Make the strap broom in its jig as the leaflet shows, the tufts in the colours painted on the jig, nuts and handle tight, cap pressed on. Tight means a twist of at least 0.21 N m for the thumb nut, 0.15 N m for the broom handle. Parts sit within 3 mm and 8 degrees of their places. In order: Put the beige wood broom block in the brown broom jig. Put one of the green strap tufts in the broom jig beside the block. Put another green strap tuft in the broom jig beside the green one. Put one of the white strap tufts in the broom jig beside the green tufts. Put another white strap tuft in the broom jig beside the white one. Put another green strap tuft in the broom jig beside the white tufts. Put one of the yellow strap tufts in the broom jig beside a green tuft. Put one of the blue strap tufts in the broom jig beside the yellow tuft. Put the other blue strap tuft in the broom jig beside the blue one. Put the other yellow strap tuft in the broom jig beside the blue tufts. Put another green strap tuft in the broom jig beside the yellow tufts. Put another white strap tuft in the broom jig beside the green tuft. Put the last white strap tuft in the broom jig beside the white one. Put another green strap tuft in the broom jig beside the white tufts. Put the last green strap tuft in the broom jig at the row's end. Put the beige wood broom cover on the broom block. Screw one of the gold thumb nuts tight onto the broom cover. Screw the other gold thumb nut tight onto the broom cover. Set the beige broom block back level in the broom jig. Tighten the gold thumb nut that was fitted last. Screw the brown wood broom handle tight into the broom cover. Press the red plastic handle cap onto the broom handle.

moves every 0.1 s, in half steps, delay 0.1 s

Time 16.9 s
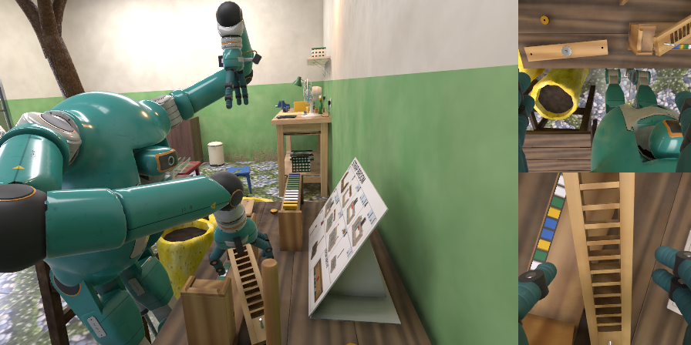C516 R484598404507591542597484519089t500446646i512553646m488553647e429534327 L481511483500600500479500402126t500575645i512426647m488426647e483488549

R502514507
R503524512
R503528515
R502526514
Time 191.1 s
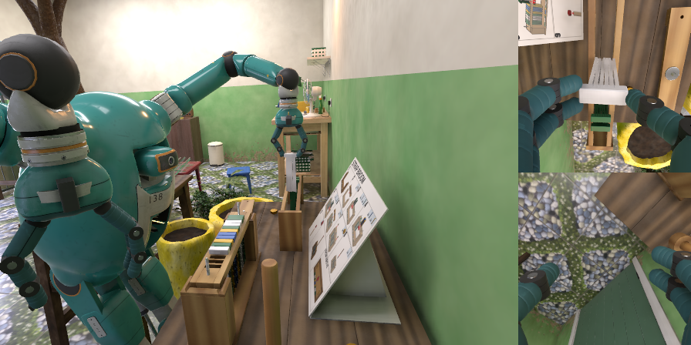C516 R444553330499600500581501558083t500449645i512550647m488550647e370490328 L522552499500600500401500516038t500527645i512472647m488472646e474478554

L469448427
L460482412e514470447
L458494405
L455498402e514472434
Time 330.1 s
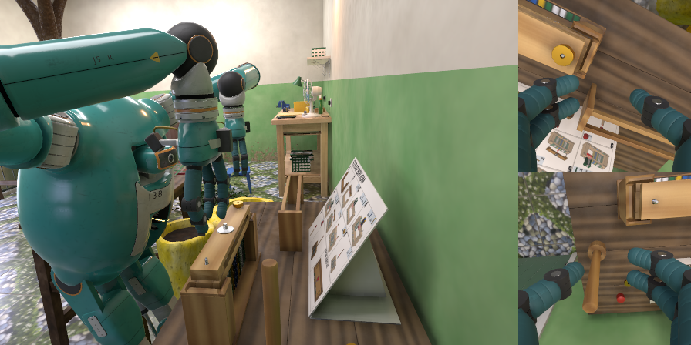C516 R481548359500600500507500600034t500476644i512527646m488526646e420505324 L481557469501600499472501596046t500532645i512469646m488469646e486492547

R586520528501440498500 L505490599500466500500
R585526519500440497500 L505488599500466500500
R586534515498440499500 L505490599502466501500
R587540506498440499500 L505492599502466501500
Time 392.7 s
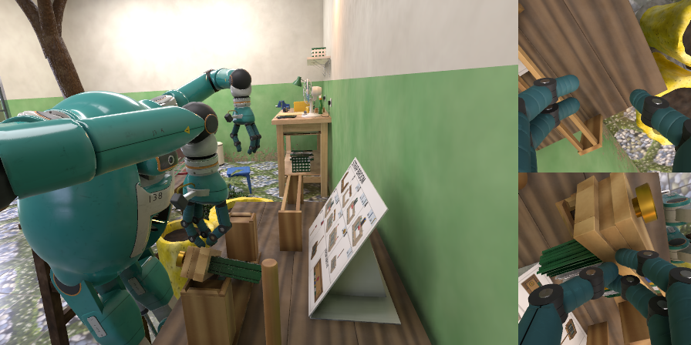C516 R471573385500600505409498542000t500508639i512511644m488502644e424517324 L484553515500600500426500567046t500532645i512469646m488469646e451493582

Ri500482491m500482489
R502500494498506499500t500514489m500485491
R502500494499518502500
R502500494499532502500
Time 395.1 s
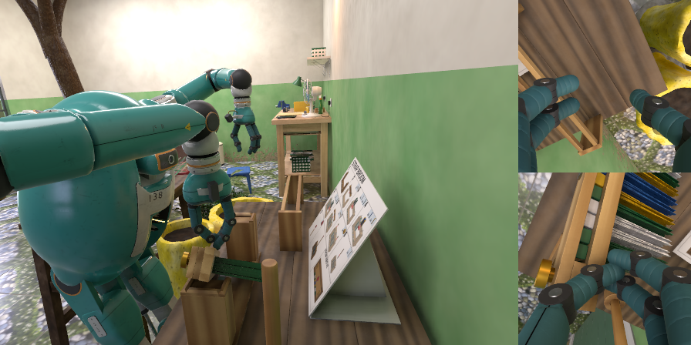C516 R473572385502600505592497539000t500509640i512511645m488500645e424514324 L484554515500600500426500567046t500532645i512469646m488469646e451493582

R491506495501566506500t500495502i500499499
R492506494501566506500t500496502m500497499e497492497
R492506494501566506500t500497502i500498499m500497499
R494506495501566506500t500498502i500498499m500497499
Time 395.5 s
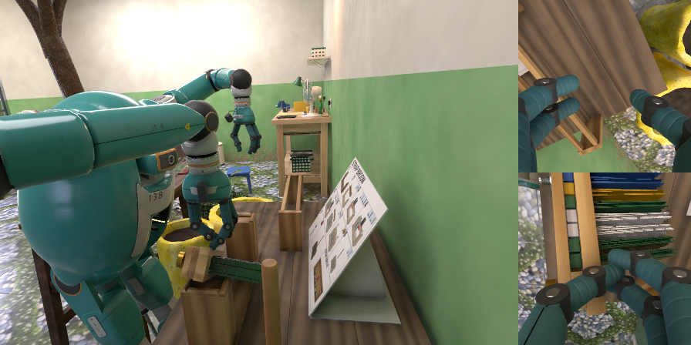C516 R473572385502600505599499486000t500509640i512511645m488499644e424513324 L484554515500600500426500567046t500532645i512469646m488469646e451494582

R491506495501566506500t500499501i500497499m500496499
R495506496501566506500
R497506497499566504500t500501500i500496498m500496498
R496506499500562503500t500493502i500499499m500501500
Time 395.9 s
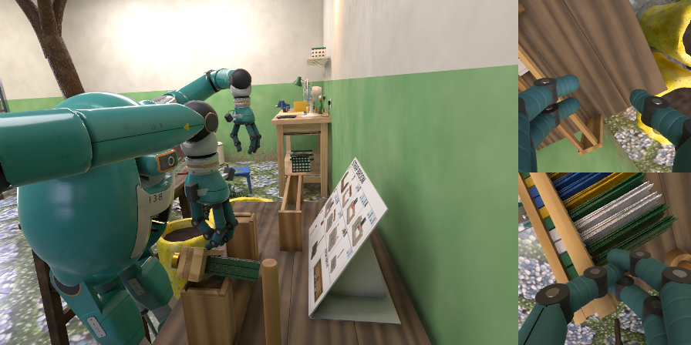C516 R472572384500600505581502441000t500509640i512511645m488498644e424513324 L484553515500600500426500567046t500532645i512469646m488469646e451494582

R494506501500550503500m500500499
R496504499500536503500t500495501i500497499m500498499
Rt500500499i500494498m500496499
Rt500502499i500493497m500495498
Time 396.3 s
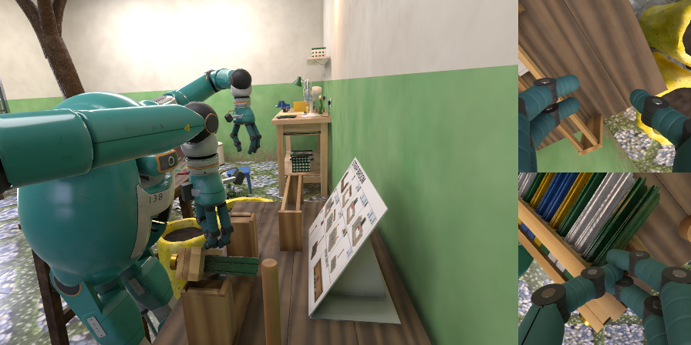C516 R472573384500600504557503418000t500507639i512509645m488497643e424513324 L484553515500600500426500567046t500532645i512469646m488469646e451494582

Rt500503499m500495498
R497502500500500500500t500508498i500494497m500493497
Rt500508497i500493497
Rt500508496m500492496
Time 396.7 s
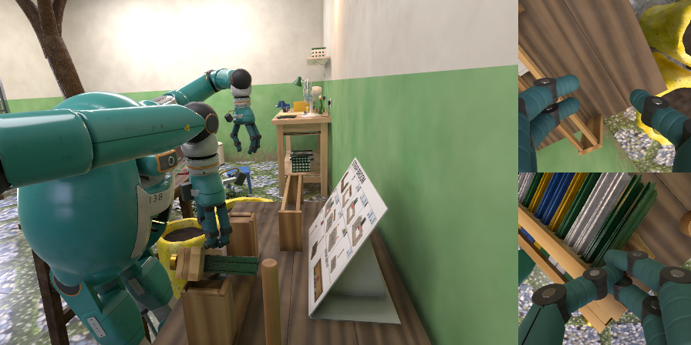C516 R472573384501600504556503417000t500509640i512509644m488497643e424513324 L484553515500600500426500567046t500532645i512469646m488469646e451493582

Rt500500499i500495498m500496498
Rt500498500i500496499m500497499
Ri500496498m500497498
Rt500501499i500494497m500496497
Ri500495498m500496498
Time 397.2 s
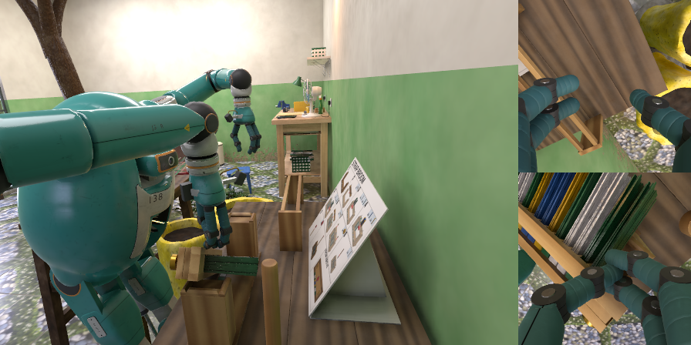C516 R472573384501600504556503417000t500507639i512508644m488497643e424513324 L484553515500600500426500567046t500532645i512469646m488469646e451494582

Rt500505497i500492496m500493496
Rt500513493i500488494m500487494
R500496503t500514492i500488494
R503488505t500514492i500488494m500487493
R508480506t500514491i500487494m500486492
R511474506500498500500t500496501i500498499m500499499
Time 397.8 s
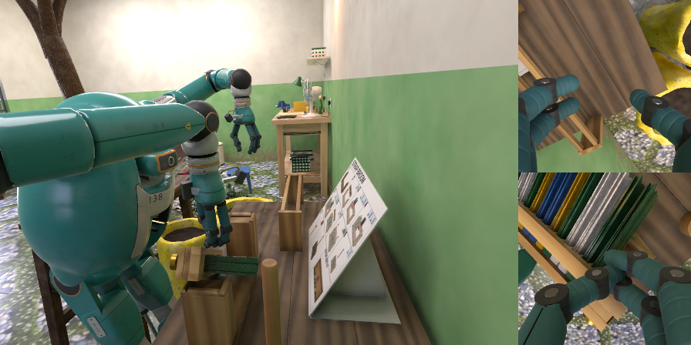C516 R472571385500600504557503418000t500510639i512508644m488496644e425513324 L484553515500600500426500567046t500532645i512469646m488469646e451494582

R511464506500492500500t500494502i500499500m500500499
R508454506497484500500
R503446505494480501500t500498501i500497499m500497498e514472511
R501444506494478501500t500501500i500496498m500496498
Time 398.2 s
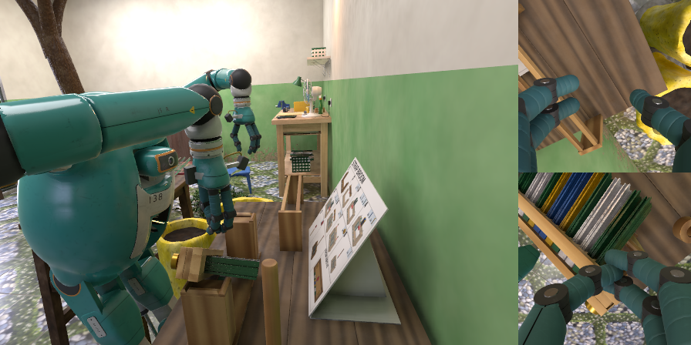C516 R474564386500600504561503421000t500507639i512508645m488497644e427511326 L484553515500600500426500567046t500532645i512469646m488469646e451494582

R502456504497482500500i500496498
R502476501497488500500t500499500
R501488498499494502500t500501500i500495498m500496498
Rt500512491i500486493m500487492
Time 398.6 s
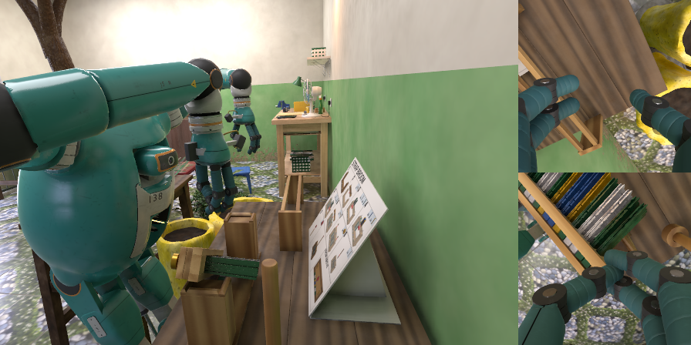C516 R474555387500600501571501430000t500508639i512508644m488497643e429506327 L484553515500600500426500567046t500532645i512469646m488469646e451493582

R500500500t500517487i500482490m500483489
Rt500513490i500485492m500486491
Rt500512491
Rt500514489i500484492m500485491
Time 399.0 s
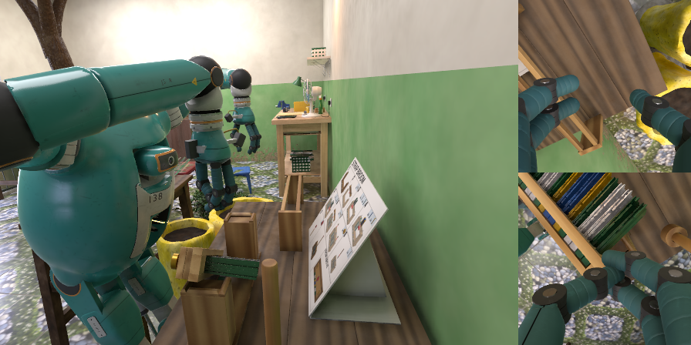C516 R474554387499600501572501430000t500509638i512506643m488495642e430506328 L484553515500600500426500567046t500532645i512469646m488469646e451493582

Rt500506496i500492496m500492496
R502502501t500498502i500499500m500499500
Rt500496503i500500501m500501500
Rt500496503i500501500
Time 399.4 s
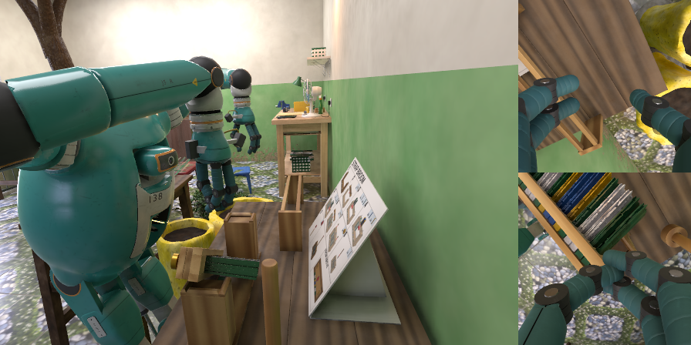C516 R474555387499600501572501430000t500508639i512507644m488496644e430506328 L484553515500600500426500567046t500532645i512469646m488469646e451493582

Rt500495503m500500499
Rt500497502i500499499m500499499
Rt500501500i500495498m500495498
Rt500503498i500493497m500494496
Rt500501499i500495498m500495497
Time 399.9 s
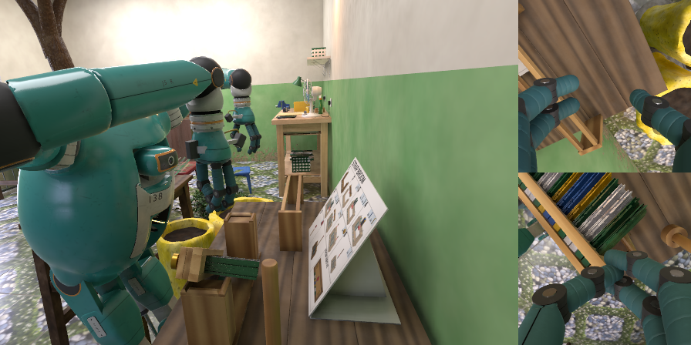C516 R474555387499600501572501430000t500508639i512507644m488497644e430506328 L484553515500600500426500567046t500532645i512469646m488469646e451493582

Rt500507496i500491496m500491495
Rt500515489i500483491m500484490
hold
Rt500508494i500490495m500490494
Rt500505496i500492496m500493495
Rt500497502i500499500m500499500
Rt500497502i500499500m500499500
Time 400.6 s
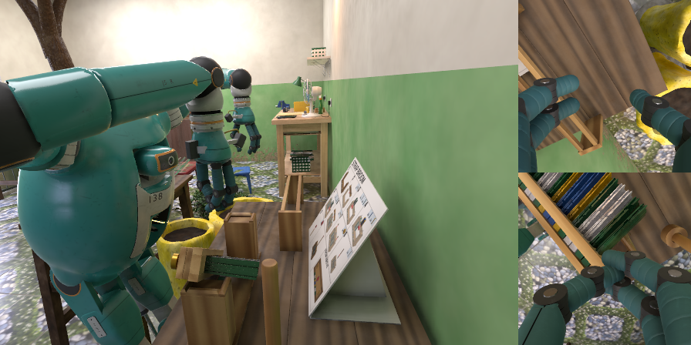C516 R474555387499600501572501430000t500508638i512506644m488495643e430506328 L484553515500600500426500567046t500532645i512469646m488469646e451493582

Rt500498502
Rt500494504i500502500m500502500
Rt500493504i500503500m500502500
Rt500494504i500502500
Rt500500501i500496498m500496497
Rt500503498i500493497m500493496
Rt500506496i500491496m500491495
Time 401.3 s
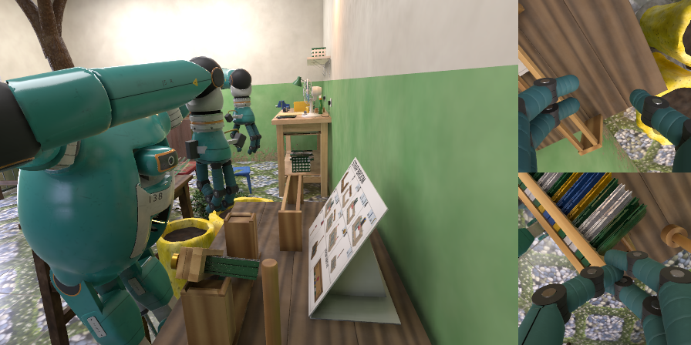C516 R474555387499600501572501430000t500508639i512508644m488497644e430506328 L484553515500600500426500567046t500532645i512469646m488469646e451493582

Rt500513490i500484492m500485491
Rt500516487i500482490m500483489
Rt500515489i500483491m500484490
Rt500511492i500487493m500488492 L504500498 B498500501
Rt500499501i500498499m500498499 L508500499 B496500501
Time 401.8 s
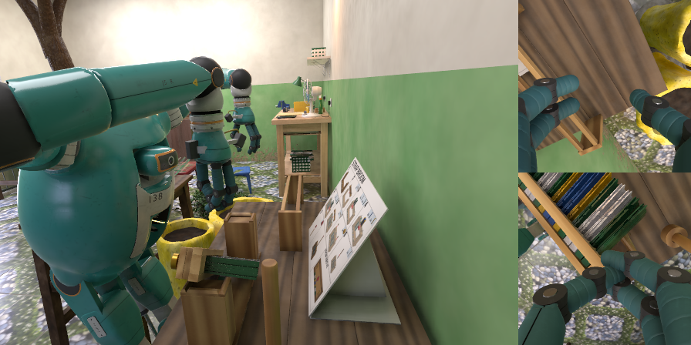C516 R474555387499600501572501430000t500510638i512505643m488495642e430506328 L484553515500600500426500567046t500532645i512469646m488469646e451493582

Rt500496502i500500501m500500501 L510500500 B494500500
Rt500498502i500499500m500499500 L511500499 B493500499
Rt500497503i500499500m500499499 L515500497 B492500500
Rt500492505i500504501m500503501 L520500498 B491500500
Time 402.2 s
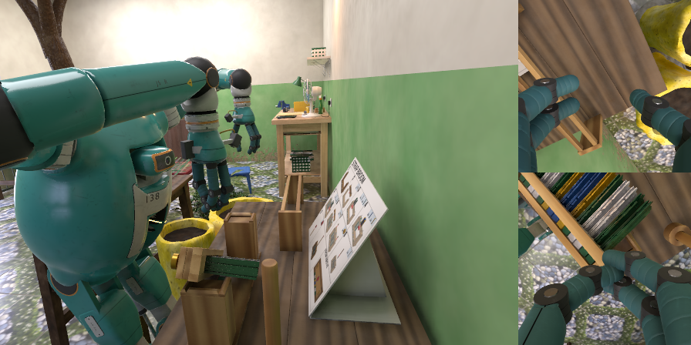C516 R471555387499600501572501430000t500508639i512506644m488497644e427506328 L484553515500600500426500567046t500532645i512469646m488469646e450493582

Rt500493504i500503501m500502500 L520500498 B490499500
Rt500494503i500502500m500500499 L518500497 B490499500
Rt500496502i500499499m500499499 L518498497 B490499500
Rt500498502i500498499m500497499 L520500498 B490500500
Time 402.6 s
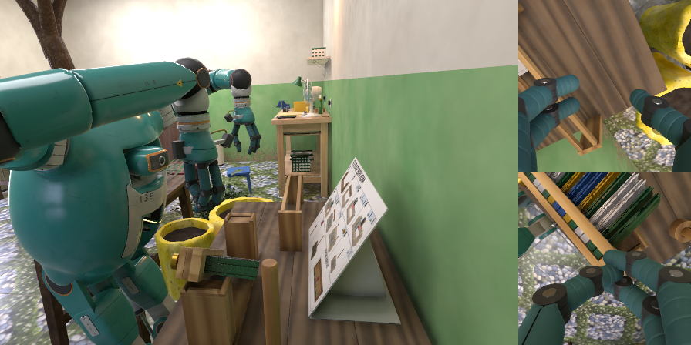C516 R467555388499600501572501430000t500508638i512507644m488497644e423506329 L484553515500600500426500567046t500532645i512469646m488469646e449494581

Rt500501500i500496498m500496497 L518500497 B491500500
Rt500503499i500494498m500494497 L515500497 B492500500
Rt500504498i500493497m500493496 L514500498 B493500500
Rt500509494i500489494m500489493 L511500499 B495500500
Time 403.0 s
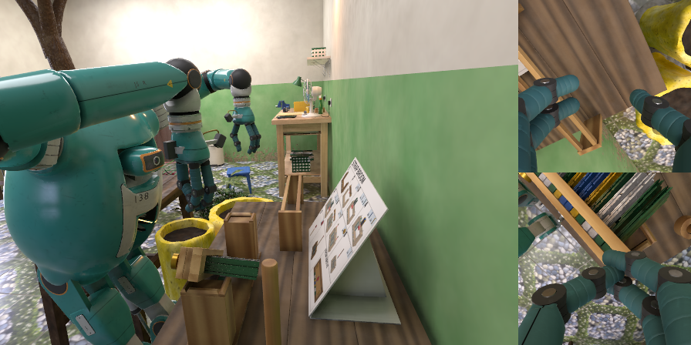C516 R464555389499600501572501430000t500508638i512506644m488496643e420506330 L484553515500600500426500567046t500532645i512469646m488469646e448494581

Rt500506496i500492496m500491495 L507500498 B496499500
Rt500503498i500494497m500494496
Rt500501499i500496498m500495497
Rt500498502i500499500m500499499 L502500501
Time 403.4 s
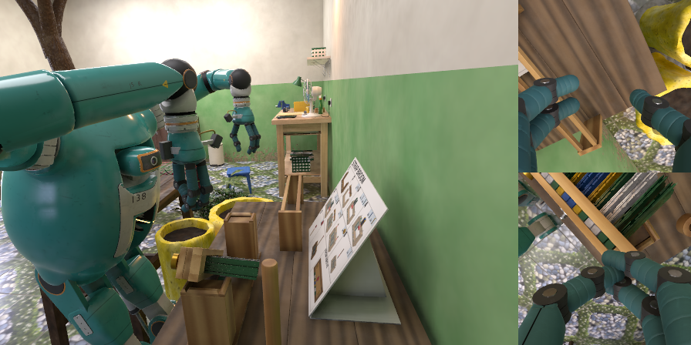C516 R462555389499600501572501430000t500508638i512506644m488496643e418506330 L484553515500600500426500567046t500532645i512469646m488469646e447494580

Ri500498499m500498499
hold
hold
Rt500497502i500498499m500498499
hold
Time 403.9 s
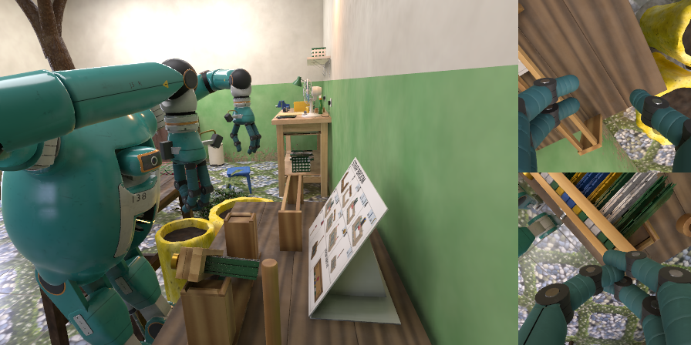C516 R463555389499600501572501430000t500508638i512507644m488497644e418506330 L484553515500600500426500567046t500532645i512469646m488469646e447494580

hold
Ri500499500m500499499
Rt500496503
hold
Rt500495503i500500499
Ri500501500m500500499
Ri500501500
Rt500500501i500496498m500496497
Rt500504498i500493497m500492496
Rt500505497i500492496
Rt500503498i500494497m500493496
Rt500502499m500494497
hold
